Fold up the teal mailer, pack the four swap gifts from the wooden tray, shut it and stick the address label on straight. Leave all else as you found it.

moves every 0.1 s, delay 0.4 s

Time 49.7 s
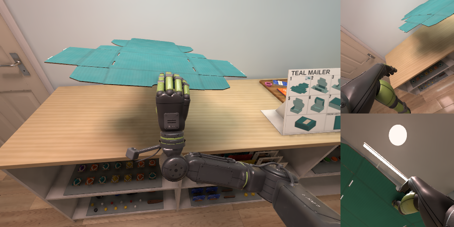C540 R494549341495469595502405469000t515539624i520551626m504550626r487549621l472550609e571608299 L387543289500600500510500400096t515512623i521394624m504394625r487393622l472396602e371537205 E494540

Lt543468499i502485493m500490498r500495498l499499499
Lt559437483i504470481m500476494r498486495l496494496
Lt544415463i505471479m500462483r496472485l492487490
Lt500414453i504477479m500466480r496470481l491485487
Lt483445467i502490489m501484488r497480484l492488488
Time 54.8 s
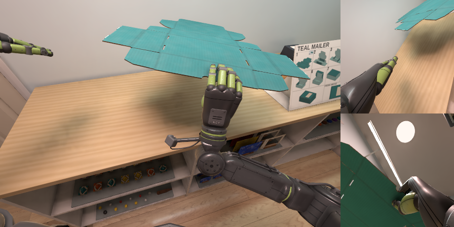C546 R525552334516468594494405469000t515539624i520551626m504550626r488549621l472549610e590607272 L407556330503600502468503405028t556396575i526359601m505347603r482355597l460379588e367542247 E512546

R498517490501494499500 L496540523503511498500
R499518490501494500500 L497538521503511498500
R500518490501494500500 L497536520503510499500
R500518491501494500500 L498535519503510499500
R500517492501494500500 L500533519503510499500
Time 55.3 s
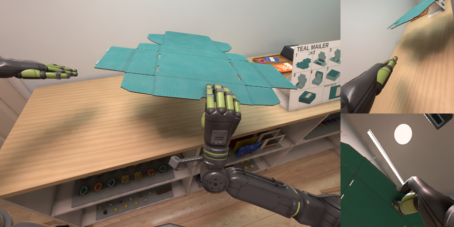C546 R523561328505469595496405469000t515539624i520551626m504550626r488549621l472549609e595609266 L404577343506600505451507413028t556396575i526359601m505347603r482355597l460379588e367546251 E512546

R500517492501494499500e506498495 L501531518503511499500
R500517492501494499500 L502530518503511499500
R500517492501494500500 L503528517503510499500
R500518493500495500500 L504528515503510499500
R500518494500496499500 L505527514503510499500
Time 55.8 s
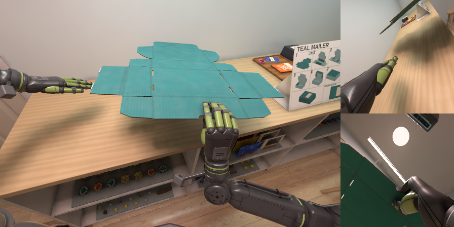C546 R522573323493468595500405468000t515539624i520551626m504550626r488549621l473549609e599610261 L403600356511599509433514427028t556396575i526359601m505347603r482355597l460379588e367553261 E512546

R500518495500497499500e500502498 L507525514502510499500
R500519495500498500500 L509525514501509499500
R500518495500498500500l500499500 L512526515501508499500
R499518495500497500500 L515525516501508498500
R499518495500497499500 L519524516501508498500
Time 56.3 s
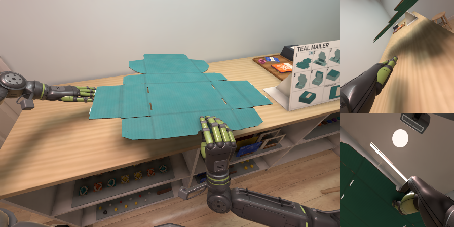C546 R521582319484469594501405469000t515539624i520551626m504550626r488549621l473549609e601610257 L405615365515598511422518441028t556396575i526359601m505347603r482355597l460379588e371562274 E512546

R499519495e497502500 L521522515502508499500
R499520495500498500500 L521520514502508499500
R499519497500497500500 L521518512501508499500
R499519497500497499500 L521515510501508499500
R500519498500498499500 L520511508501507499500
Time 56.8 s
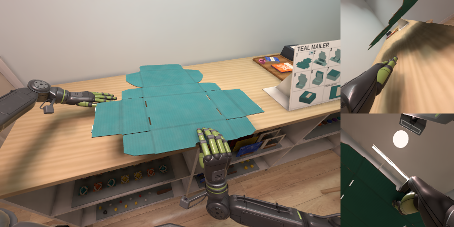C546 R520593317479470593501405470000t515539624i520551626m504550626r488549622l472549610e600612255 L412629373520598509414522455028t556396575i526359601m505347603r482355597l460379588e380574288 E512546

R500519498500498500500 L518508506
R500518497500497500500 L516506504500501500500
R500510497 L515505503
L515504504e508500507
R501499500 L514503503
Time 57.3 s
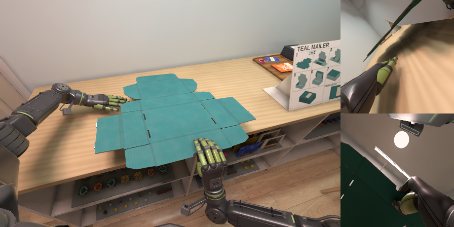C546 R519606316474472592501404471000t515539624i520551626m504550626r488549622l472549610e598614254 L424640381524597508408525469028t556396575i526359601m505347603r482355597l460379588e393582300 E512546

L513500503
R501499499 L508500501
Rt502531485i499480491
hold
hold
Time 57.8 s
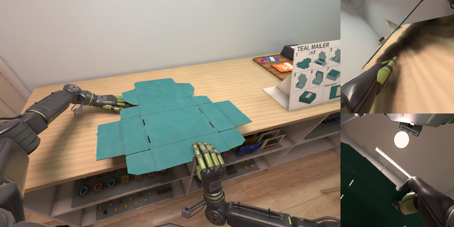C546 R519610315471473592502404472000t515539624i520551626m504550626r488549622l472549610e597615253 L432643383524597508408525470028t556396575i526359601m505347603r482355597l460379588e397583303 E512546

hold
L501498499
R502499499 L501497498
hold
L501498498
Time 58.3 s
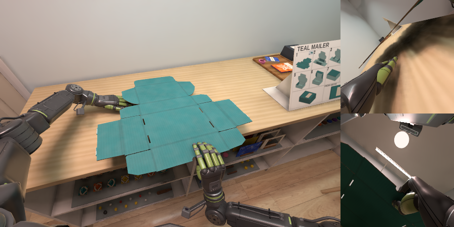C546 R519610315471473592502404472000t515538624i520551626m504550626r488549622l472549610e597615253 L433643384524597508408525470028t556396575i526359601m505347603r482355597l460379588e398584304 E512546

hold
hold
R501510498500501500500l502498499e496502502
R501521497498501501500
R501524498498501501500
R501523499498501501500
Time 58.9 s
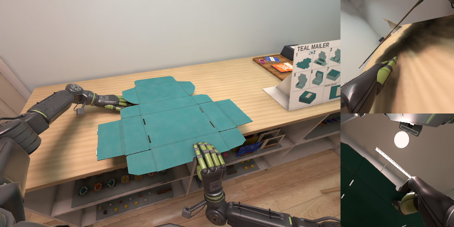C546 R519610315471473592502404472000t515539624i520551626m504550626r488549622l472549610e597615253 L433643383524597508408525470028t556396575i526359601m505347603r482355597l460379588e398583304 E512546

R501520499498502501500
R502519498497502500500
R501516498497501500500i498480491l500500499
R501514499497501501500e494503500
R501513500497501501500
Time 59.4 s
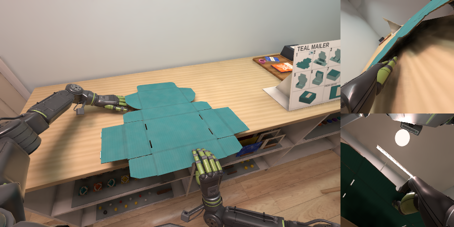C546 R520619315473475593502403475000t515539624i520551626m504549626r488548621l473548609e593618252 L433643383524597508408525470028t556396575i526359601m505347603r482355597l460379588e398583304 E512546

R501512500497501500500i497483492l500501500
R501512499497500500500
R501511498497500500500
R501509498497500500500
R500507499496500501500
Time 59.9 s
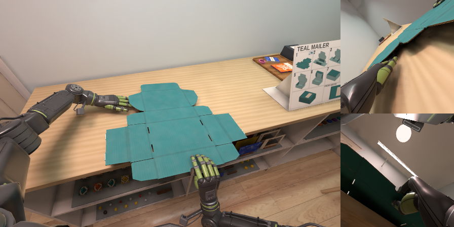C546 R520629315475480595502402480000t516539624i522551626m504549626r488548621l473548608e590621251 L433643383524597508408525470028t556396575i526359601m505347603r482355598l460379588e398583304 E512546

R500506499496500501500r500496498l501500500
R501504499497500500500t501524490i498487495m500493497r500497498
Rt500509497i499496499m500498499r500498499 Lm500502502
Rt500499500i500502500m500501500r501501500l500501500 Lm499503502
Rt500498500i501507502m500503500r501503500l499503500 Lm499499499
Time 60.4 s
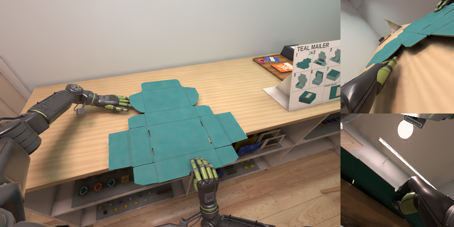C546 R520636315476487596502401487000t515539624i522551626m504550626r488550622l473550609e588623249 L433643383524597508408525470028t556396575i526359601m505347603r482355598l460379588e398584304 E512546

Rt500496500i500507501m500505500r501504500l499504500 Lm500500499
Rt500488499i500514500m500516499r500512500l499512500 Lm500496495
Rt500490500i498508499m500512499r500509499 Lm500501500
R500499498t500496500i499507498r500508499l500509500 Lm500498497
Rr500505500l501507500 Lm500497497
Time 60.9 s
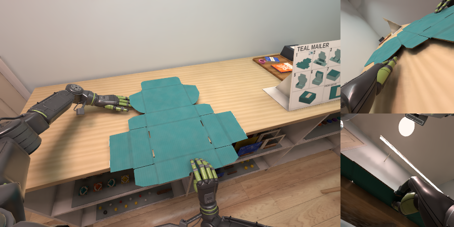C546 R520637315476489596502401490002t515536624i522553626m504552626r488552622l473551609e588623249 L433643383524597508408525470026t556396575i526359601m504351607r482355598l460379588e398584304 E512546

hold
Rt500496500i500506500m500505500r499507500l500508500 Lm500498497
Rt500490500i500511500m500511500r500510500l500512500 Lm501498497
Rt500490500r500510500 Lm501498498
Rl500506500 Lm501499499
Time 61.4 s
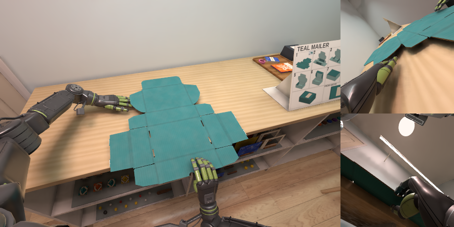C546 R520637315476489596502401490023t515527624i521564626m504565625r488563621l472564609e588623249 L433643383524597508408525470027t556396575i526359601m504349604r482355598l460379588e398584304 E512546

Lm500501501
Lm500499499
Lm500501500
Lm500501501
Lm499501500
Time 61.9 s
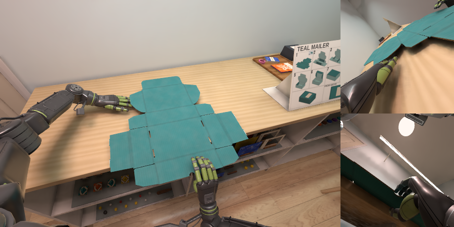C546 R520637315476489596502401490043t515518624i521575626m504576625r488576621l473578609e588623249 L433643383524597508408525470029t556396575i526359601m505345600r482355598l460379588e398584304 E512546

R502498495499499500500 Lm499500500
R504498490498499500500
R505498483498499500500 Lm500501502
R506497476498498500500e513495491 Lm500501501
R509497468498498499500
R510498466
R507499478499499500500
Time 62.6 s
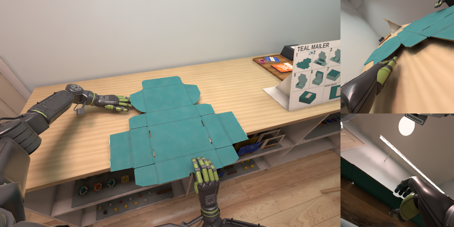C546 R521637313475491596502400491044t515517624i521576626m504576625r488576621l472579609e590622247 L433643383524597508408525470028t556396575i526359601m504346601r482355598l460379588e398583304 E512546

R503499492 Lm501500500
hold
hold
hold
hold
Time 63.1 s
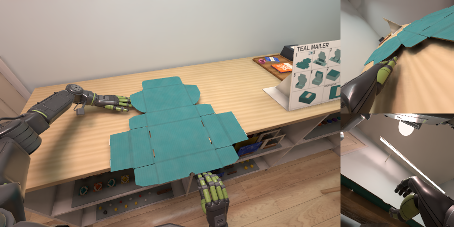C546 R524637299473495596501400495044t515517624i521576626m504576625r488576621l472579609e597620240 L433643383524597508408525469028t556396575i526359601m504348603r482355598l460379588e398584304 E512546

R501484500498499499500t500501500m500499500l500499500 Lm500499500
R502470501496497499500i500499500m500500501r500499500l500498500e521484502
R502466501495496499500t500506500i500496500m500499500 Lm500499499
R501468501495496498500t500505500i500495500m500495500r500496500l500495500 Lm500501501
R500469503495496498500i500497499m500498499r500495500
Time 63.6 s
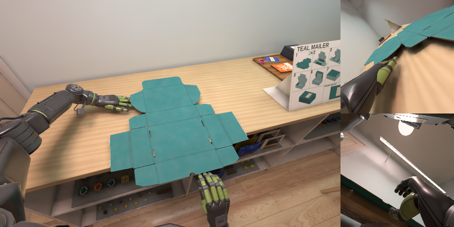C546 R524637299472495596502400495044t515517624i521576626m504576625r488576621l472579609e597620240 L433643383524597508408525470028t556396575i526359601m505348603r482355598l460379588e398584304 E512546

R499471506494495498500t501512498i499493499m500495499r500493500l500493500 Lm500498498
R496472508494495497500t500504500i500495500m500495500e514482506
R494472510494495497500t500502500m500491500r500495500l500495500 Lm500500499
R492473513494495498500t499500501i500496500m500496500r500495500l500496500 Lm500502501
R491474516494495498500t500502500i500495500m500495500r500495500l500495500 Lm499500499
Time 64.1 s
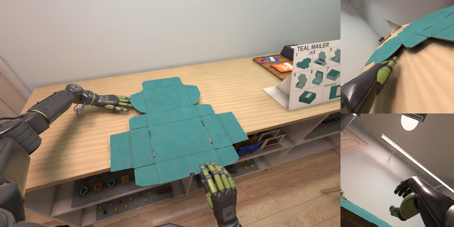C546 R524622300467504594499400504035t515522624i521572626m504573625r488574621l472575609e608610240 L433643383524597508408525470028t556396575i526359601m505348604r482355598l460379588e398583304 E512546

R488475518495495497500t500503500i500495500m500496500r500495500l500495500 Lm499497497
R488478518495495497500t500504500i500495500m500496500r500496500l500496500 Lm500498498
R493487511i500497500m500496500 Lm500499498
R498495502499499500500t500504500
Rt500503499i500498499m500499500
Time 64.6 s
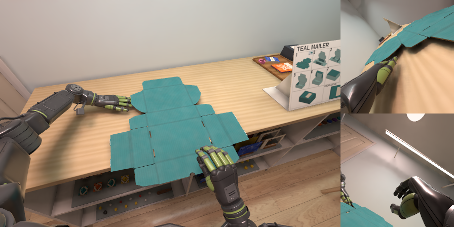C546 R520608306459517590493402516022t515528624i521565625m504566625r488565622l472567609e614602244 L433643383524597508408525469027t556396575i526359601m505348603r482355598l460379587e398584304 E512546

Rt501510497i500494498m500498499 Lm500499498
R501499499t500502500i500499500m500499500 Lm501498498
Rt500505499i500498500m500498500 Lm501500501
R499498499500499500500t500508497i500496499m500497499 L501498499
R496497498501496501500t499497501i500503500m500501500 Lm500500501
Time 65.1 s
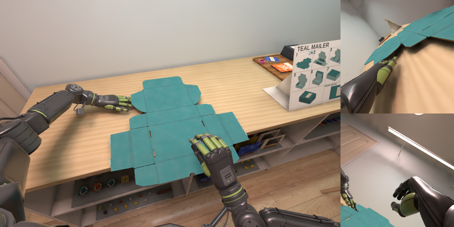C546 R516601312455524586489403521011t515533624i521559625m504560625r488560621l472562609e614600248 L433643383524597508408525470029t556396575i526359600m504346600r482355598l460379587e398583304 E512546

R490495497501493501500i500504501 Lm500501501
R485494496501489501500
R480493495501485500500 Lm500501501l500497496
R477494493500482499500e498496511
R474494491499480498500
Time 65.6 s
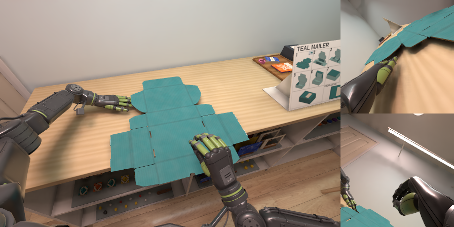C546 R515600312453524585489403521000t516542621i521554624m504557624r488560621l472562609e614600248 L433643383524597508408525470029t556396575i526359600m505346601r482355598l460378587e398583304 E512546

R473496490497478496500e497495513 Ll499499498
R474500490496477493500e496494513
R476506490494478490500e496492516
R479510492492480487500e496490518 Ll500497497
R484514495490483484500e495489518
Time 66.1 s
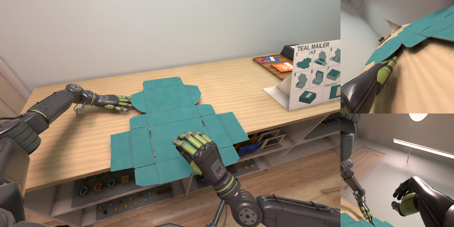C546 R502597309430524567482403516009t515535624i521559625m504559625r488560621l472562609e613598254 L433642383524597508408525470028t556396575i526359600m505347602r482355598l461378586e398583304 E512546

R489517500488486481500e495488519
R495519506487491478500
R502520513486497476500e494485519 Ll500501500
R508518518486502476500e495481520 Lm500500499
R514515525487508477500e494483518 Ll500501501
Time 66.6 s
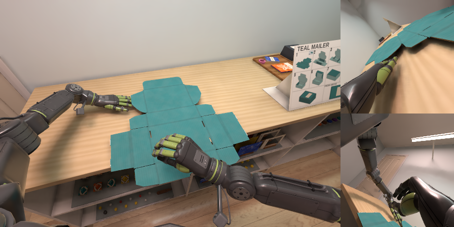C546 R490601304417544535460410517009t515535624i521559625m504559625r488560621l472562609e611594263 L433643383524597508408525469028t556396575i526359600m505347602r482355598l460377586e398583303 E512546

R518510529489513479500e494485516
R521505532491517481500e494485515 Lm500499499
R524500533492520483500 Lm500501501
R525495533494522486500e493485513
R525492531496523488500 Lm500500501
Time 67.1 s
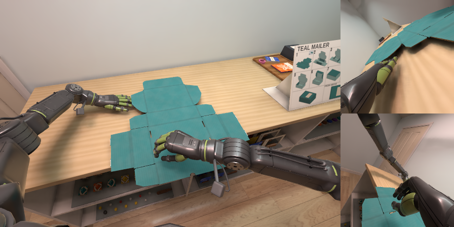C546 R492615311445583512424445536009t515535624i521559625m504559625r488560621l472562609e608586272 L433643383524597508408525469028t556396575i526359600m504347602r482355598l460377584e398583303 E512546

R523488527498522491500 Lm500500501
R521487523499520493500e495488509 Lm500499500
R519487519500517495500 Lm500499498
R515489515501514497500
R510491510501510498500 Lm500500499
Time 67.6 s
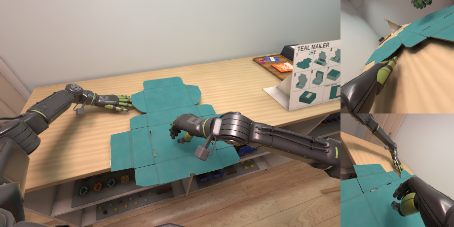C546 R504616328475596513430473566009t515535624i521559625m504559625r488560621l472562609e605578279 L433642383524597508408525470028t556396575i526359600m504348603r482355598l460377585e398583303 E512546

R507494505501506499500 Lm500498498
R504497501501503499500 Lm500499500
Lm500499499
R500499499500500500500
Lm500498498
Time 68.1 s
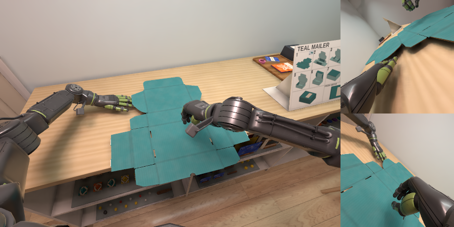C546 R515609340490598518455479587009t515535624i521559625m504559625r488560621l472562609e603574282 L433643383524597508408525469028t556396575i526359600m504347602r482355598l460377585e398583303 E512546

Rt500501500i500499500m500499500r500498500l500499500 Lm500499499
R501507500501500501500t501503499i500498499m500499500
R501519502503501502500t500501500i500499500r500499500e501512496 Lm500499499
R502525503504501502500t501503499i500498500r500499500l500498500 Lm500499499
R502524502505501502500t500498501i500501501 Lm500501500
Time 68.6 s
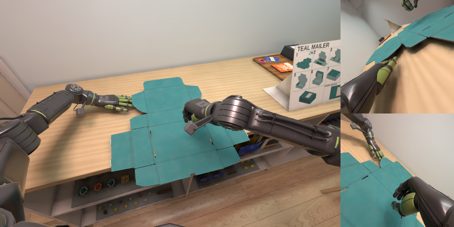C546 R516609341491598519457479588009t515535624i521559625m504559625r488560621l472562609e602574283 L433643383524597508408525470029t556396575i526359600m504346601r482355598l460377585e398583303 E512546

R501522502505501502500t500503499i500498499m500499500r500498500l500497500 Lm500502502
R500520502504501502500t500498501i500499500m500500501 Lm500501500
R501517501504501502500t500503500i500496500m500496500r500495500l501495500
R501515500504501502500t500502501m500495500l501495500
R501513500503501501500t500504500i500495500m500495500r500495500 Lm500501500
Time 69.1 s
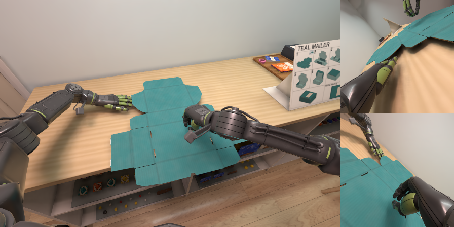C546 R516618343489596524459474587006t515537624i521557625m504559625r488558622l472560609e603580280 L433642383524597508408525470029t556396575i526359600m504346601r482355598l460377585e397583303 E512546

R501511499t500504500i500496500m500495500l500498500 Lm500499500
R501509499t500503499i500498499m500499499 Lm500499499
R501508500t501514495i499493497m500496498 Lm500499500
R501507500t503524489i499486494m500494497
R501506500t504530484i498482492m501492496
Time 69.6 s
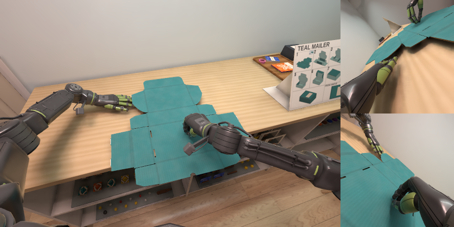C546 R516628344486594531461467586000t515539624i521553625m504554625r488553622l473554609e602589276 L433642383524597508408525470028t556396575i526359600m504347602r482355598l460377585e397583303 E512546

R500505499t504527486 Lm500499498
Ri496483492
Rm500494497
hold
hold
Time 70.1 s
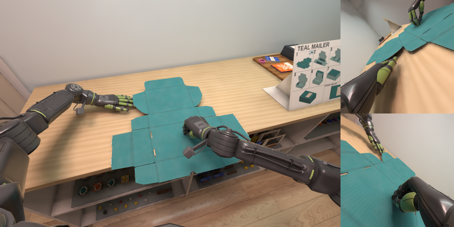C546 R516631345486594531461466586000t515548622i523551625m504550624r488551622l472553609e602591275 L433642383524597508408525469028t556396575i526359600m504347603r482355598l460377585e397583303 E512546

L506497503501502499500m501499499
L513497509501503498500
R501502499 L516496511501504497500
R501503498 L514494508502504496500m501498498
L511491503502503496500
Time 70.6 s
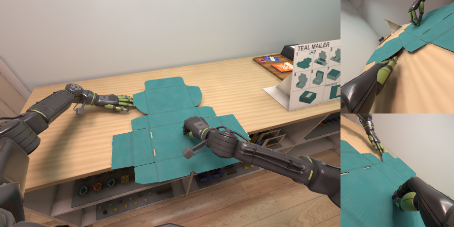C546 R516632345486594531461466586000t514549621i522552626m504550624r488551622l472553609e602592275 L433642383524597508408525469028t556396575i526359600m504347602r482355598l460377585e398583303 E512546

L507490498501501497500
L505489494501500497500m501498498
L505487492501500496500
L505485491501501496500m502498497
L505485491502501497500m502498497
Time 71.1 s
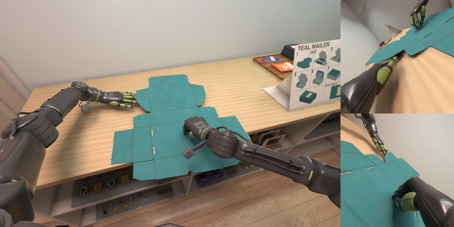C546 R516632345486594532461466586000t514549621i522552626m504550624r488551622l472553609e601592275 L439640388530595508408531475028t556396575i526359600m504347602r482355598l460377585e407584309 E512546

L506485490502500497500i501497496m502498496
L506485488501500496500i501497495m502499498
L507485486501501496500i502496494e486495489
L507485485501501497500m501500500
L508486484501501497500i503495493m501500500
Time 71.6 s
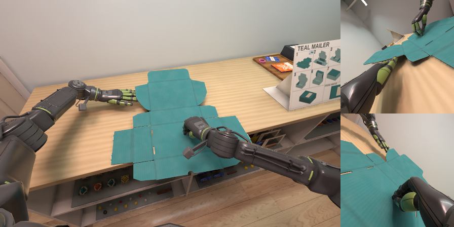C546 R516632345486594532461465586000t514549621i522552626m504550624r488551622l472553609e602592275 L442634385536593509410537476029t556396575i526359601m504346601r482355598l460377585e400584305 E512546

L508488483501501497500i505495492m499501501
L508489482501501497500i505495491m499501502
L508490481i506495491
L508491480501501499500i506496492
L508492479501501499500i505495492
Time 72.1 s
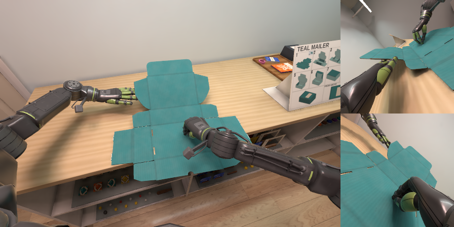C546 R516632345486594532461465586000t514549621i522552626m504550624r488551622l472553609e602592275 L445627378542590511413543476029t556396575i524360601m506346600r482355598l460377585e391582298 E512546

L508493479501501498500i505494491
L509494479i504498497
L507495485i503499500
L503498493
Li502500501
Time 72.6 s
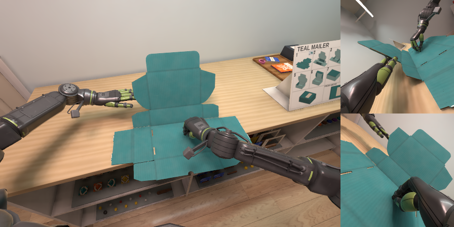C546 R516632345486594532461466586000t514549621i522552626m504550624r488551622l472553609e602592275 L449623368545589512414546477030t556396575i527356594m505347602r482355598l460377585e384580290 E512546

Li502500501
Li502501502
Li502501502
L504500497501501500500i502501502
R501504499 L508500494i502502503
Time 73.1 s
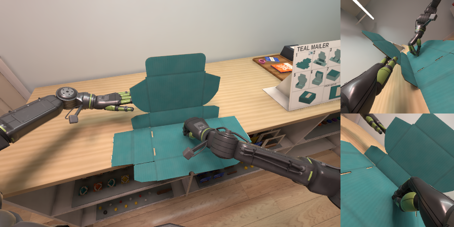C546 R516632345486594531461466586000t514549621i522552626m504550623r488551622l472553609e602592275 L451621362546588512415548477031t556396575i528354592m505347602r482355598l460377585e380579286 E512546

L511500491501502500500i502501501
L511500489i502502502
L510500488501502500500
L508500487
L508500485500502500500i503501501
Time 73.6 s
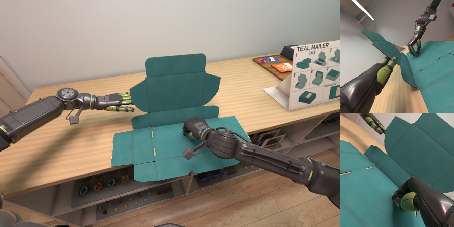C546 R516632345486594531461466586000t514549621i522552626m504550623r488551622l472553609e602592275 L452621362547587512416549478030t556396575i527355595m505347602r482355598l460377585e380579286 E512546

L508501483500501500500i503501501
L507502482i503501501e493493492
L506503482
L506504483i502501502
L505504484500501501500
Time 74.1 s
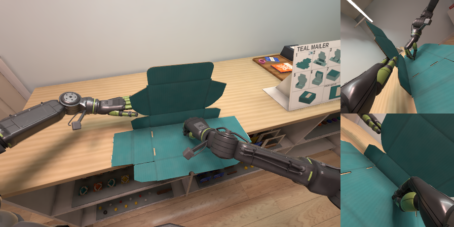C546 R516633345486594532461466586000t514549621i522552626m504550623r488551622l472553609e602592275 L457622355548587511415550480030t556396575i527357597m505347602r482355598l460377585e379579283 E512546

L504504486500501502500i502500501
L504504488i502500500
L503502491i502502502
L502500496i501504504
Li502500499
